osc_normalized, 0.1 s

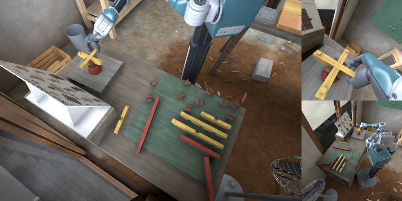R -37 -708 992, 7 -5 -100, -58 -81 0, 21, tips 15 29 124, 24 65 125, 6 65 125, -10 43 56, -22 42 51. Base. Camera 722 -497 1707, -46 8 -88, 17 99 0

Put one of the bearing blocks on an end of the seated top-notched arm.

[0.010, 0.008, 0.081, 0.001, -0.002, 0.015, 0.08, 0.000, -0.040, 0.000, 0.000, 0.038, 0.000, 0.000, 0.044, 0.000, 0.000, -0.006, 0.000, 0.000, 0.000, 0.000, 0.000, 0.000, 0.000]
